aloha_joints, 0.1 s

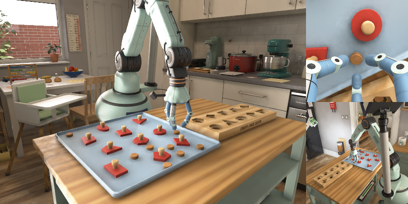R joints 11 26 106 3 40 -132, 461 -89 925, 0 0 -100, -49 87 0, 33, tips 0 -25 146, 21 12 146, -21 12 147. Torso joints 280. Base. Camera 1022 -637 1224, -76 59 -26, 61 79 0
[0.187, 0.461, 1.847, 0.045, 0.703, -2.301, 0.23, 0.000, -0.025, 0.146, 0.021, 0.012, 0.146, -0.021, 0.012, 0.147, 0.280, 0.000, 0.000, 0.000]

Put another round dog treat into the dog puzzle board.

[0.186, 0.465, 1.848, 0.043, 0.696, -2.297, 0.23, 0.000, -0.024, 0.146, 0.020, 0.012, 0.146, -0.021, 0.012, 0.147, 0.280, 0.000, 0.000, 0.000]
